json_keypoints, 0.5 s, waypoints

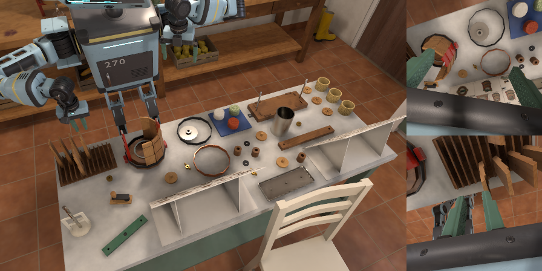R 381 -265 211, 1 0 -100, -6 -100 0, 24. L 361 186 429, 0 0 -100, 49 87 0, 110. Base. Camera 1258 -109 1094, -57 26 -78, 39 92 3
{"right": {"points": [379.9, -265.4, 330.5, 382.0, -243.2, 210.6, 379.2, -287.1, 210.4]}, "left": {"points": [360.8, 186.2, 549.3, 393.4, 242.4, 429.3, 329.1, 129.4, 429.4]}, "base": [0.0, 0.0, 0.000]}

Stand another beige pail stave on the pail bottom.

{"right": {"points": [371.5, -282.9, 324.8, 370.3, -261.6, 204.7, 372.1, -305.5, 204.9]}, "left": {"points": [361.3, 186.5, 549.6, 393.9, 242.8, 429.6, 329.6, 129.8, 429.6]}}
